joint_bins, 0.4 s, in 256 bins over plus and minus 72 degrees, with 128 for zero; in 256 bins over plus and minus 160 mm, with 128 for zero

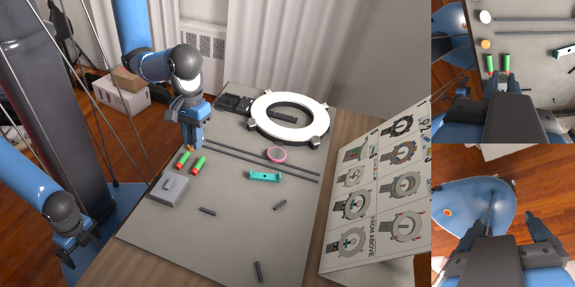R joints -2 -34 86 0 -52 2, 136 -214 553, 0 0 -100, 0 -100 0, 94. L joints -27 -8 127 0 -113 112, 350 74 860, 9 -6 -99, 99 -10 10, 23. Torso joints 659. Base. Camera 658 -408 1393, -32 65 -69, 88 47 3

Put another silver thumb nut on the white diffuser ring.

128 128 128 128 128 128 255 160 123 133 128 128 106 0 128 128 128 128
